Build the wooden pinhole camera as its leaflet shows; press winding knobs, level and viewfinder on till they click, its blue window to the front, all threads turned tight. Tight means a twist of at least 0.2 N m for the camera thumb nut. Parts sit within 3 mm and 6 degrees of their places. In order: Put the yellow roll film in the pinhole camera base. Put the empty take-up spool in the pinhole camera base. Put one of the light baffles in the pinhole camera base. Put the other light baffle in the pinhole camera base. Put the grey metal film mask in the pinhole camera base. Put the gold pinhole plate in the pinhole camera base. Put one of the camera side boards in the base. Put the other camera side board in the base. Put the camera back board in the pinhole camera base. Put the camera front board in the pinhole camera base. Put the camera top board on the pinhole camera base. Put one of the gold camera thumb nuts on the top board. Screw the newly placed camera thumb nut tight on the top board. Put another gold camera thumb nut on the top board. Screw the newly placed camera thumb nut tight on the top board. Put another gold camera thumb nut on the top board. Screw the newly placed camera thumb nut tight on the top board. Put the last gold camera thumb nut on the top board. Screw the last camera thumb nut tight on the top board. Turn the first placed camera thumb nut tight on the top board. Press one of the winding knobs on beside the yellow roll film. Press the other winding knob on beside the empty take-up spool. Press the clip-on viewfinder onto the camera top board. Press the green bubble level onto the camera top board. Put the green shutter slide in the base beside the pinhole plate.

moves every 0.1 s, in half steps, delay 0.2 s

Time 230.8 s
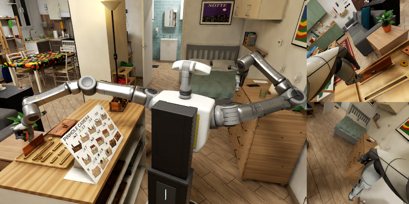C524 R650617572500600500544500590104t509490633i525612635m507613635r489613631e691605492 L309672486500600500598500481008t516467634i517433635m507453580r489456571e400597522

L500522497
hold
hold
hold
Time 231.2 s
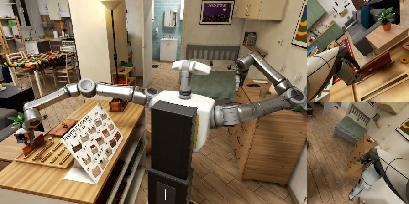C524 R649617572500600500544500590104t509490633i525612635m507613635r489613631e691605492 L308679486500600500598500481008t516467634i517433635m507453580r489456571e400600520

Lt500499500i500501500
Lt500496500i500504500
hold
Lt500497500i500504500
Lt500497500i500504500
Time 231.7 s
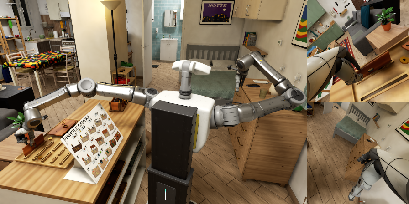C524 R649617572500600500544500590104t509490633i525612635m507613635r489613631e691605492 L308679486500600500598500481006t516465634i517434635m507453580r489456571e400600520

Lt500497500i500504500
Lt500497500i500504500
Lt501497500i501505500
Lt500501500i500502500
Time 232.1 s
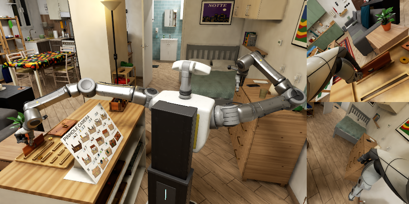C524 R650617572500600500544500590104t509490633i525612635m507613635r489613631e691605492 L309678486500600500598500481000t517461634i517439635m507453580r489456571e400600520

Lt501489496i502512495m500500498r500500499
Lt502476490i504523488m500500496r500500497
Lt504467484i506530483
L502494499t504469485m500500497r500500497
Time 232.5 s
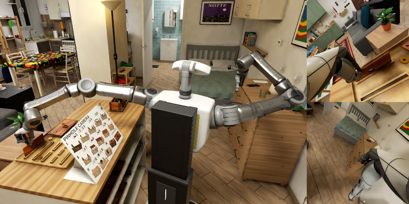C524 R649617572500600500544500590104t509490633i525612635m507613635r489613631e691605492 L308678486500600500598500481000t517461634i518442635m507453580r489456571e400600520

L502478499t504470486m500500497r500500497
L502456499t503470486m500500497r500500497
L502432496t504470486m500500497r500500497
L502414496t504470486m500500497r500499497
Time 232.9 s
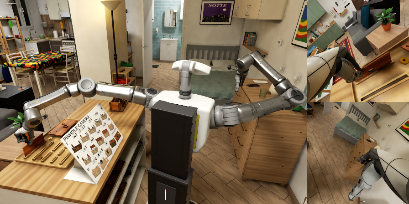C524 R649617572500600500544500590104t509490633i525612635m507613635r489613631e691605492 L308677487500600500598500481000t517459633i518443635m507453575r489456567e400599521

L502404496t504470486m500500497r500499497
L502404499t504470485m500500497r500499497
L502416496t504470485m500499497
L500432497t504470486r500499498
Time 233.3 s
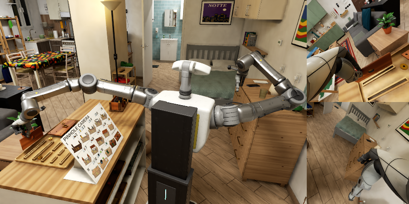C524 R650617572500600500544500590104t509490633i525612635m507613635r489613631e691605491 L308661487500600500598500481000t517459633i518443635m507453571r489455563e401594524

L500460497t504470486m500499498
L500484497501500502500t504470486r500499499
Lt504470486
Lt504470486
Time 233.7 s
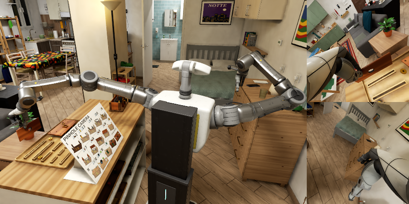C524 R650617572500600500544500590104t509490633i525612635m507613635r489613631e691605492 L309647487500600500598500481000t517458633i518443635m507452568r489454560e402590525

L506498501t504470486
L522498521t504470486
L538498547t504470486
L556498573502498499500t504470486
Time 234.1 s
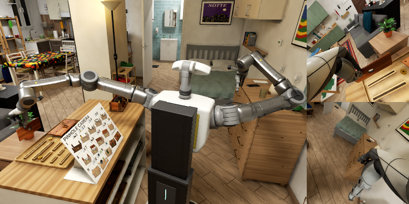C524 R649617572500600500544500590104t509490633i525612635m507613635r489613631e691605492 L309647487499600500598501481000t517458633i518443635m507451567r489454560e402590526

L566498588t504470486
L571498592502498499500t504470486
L571498592t504470486
L571498592503498498500t504470486e544542618
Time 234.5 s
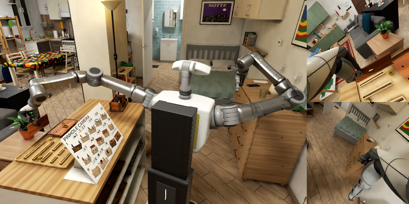C524 R649617572500600500544500590104t509490633i525612635m507613635r489613631e691605492 L319647500499600501598501482000t517458633i518443635m507451567r489454560e406590547

L571498592t504470486e548550611
L571500592t504470486e554546602
L572500593502500496500t504470486
L572498593503498498500t504470486
